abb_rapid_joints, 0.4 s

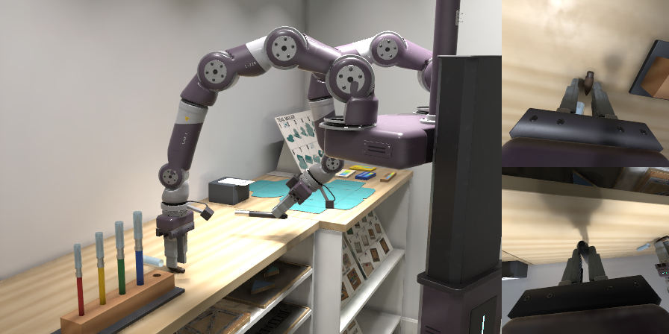R joints -40 65 27 100 0 -57 0, 394 94 942, 54 45 -71, -64 77 0, 16. L joints 41 65 31 66 0 17 -21, 372 465 889, 0 0 -100, -34 94 0, 27. Torso joints 924. Base. Camera -739 1174 1396, 74 -64 -20, -65 -76 0
T_ROB_R: MoveAbsJ [-40.2,65.2,26.8,100.4,0.1,-57.4,0.1], vmax, fine, tool0;
T_ROB_R: g_MoveTo 16.0;
T_ROB_L: MoveAbsJ [41.4,65.4,30.7,66.5,-0.5,17.3,-21.4], vmax, fine, tool0;
T_ROB_L: g_MoveTo 27.4;
Set_torso [923.8];
Set_base [0.0,0.0,0.0];

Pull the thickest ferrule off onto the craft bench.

T_ROB_R: MoveAbsJ [-40.2,65.2,26.8,100.4,0.0,-57.5,0.1], vmax, fine, tool0;
T_ROB_R: g_MoveTo 0.0;
T_ROB_L: MoveAbsJ [39.3,54.0,32.6,75.2,-0.5,17.9,-18.2], vmax, fine, tool0;
T_ROB_L: g_MoveTo 36.4;
Set_base [-0.1,0.0,0.0];
